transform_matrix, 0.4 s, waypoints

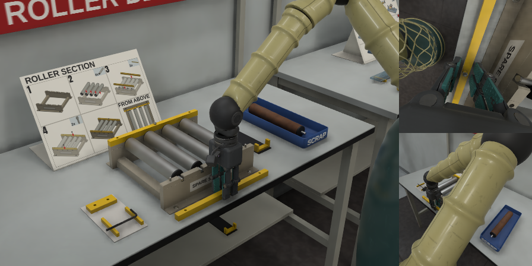R 569 64 28, 0 0 -100, 98 -20 0, 30. Camera -59 959 783, 55 -69 -47, -78 -62 -1
matrix: 0.204 0.979 -0.002 0.569 0.979 -0.204 -0.004 0.064 -0.005 -0.001 -1.000 0.028; gripper: 0.030

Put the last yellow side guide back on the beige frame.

gripper: 0.000
